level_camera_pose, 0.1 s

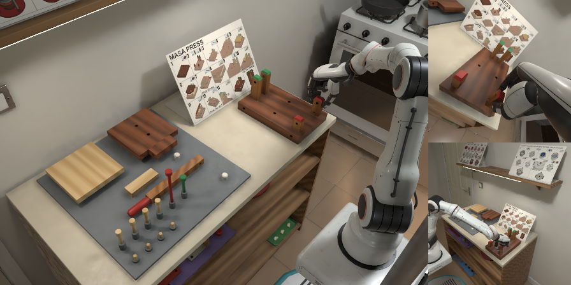R 420 966 1200, -1 100 2, -72 -2 69, 15, tips 21 43 176, 21 94 178, 9 64 89, -14 61 80, -31 60 72. Base. Camera 1070, 0 71 71, 100 -1 0
R605741550499600502428498569015t500500500i500500500m500500500r500500500l500500500 B500500500

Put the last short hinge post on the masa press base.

R605742550499600502428498569000t502523493i503476493m500499500r499500500l501500500
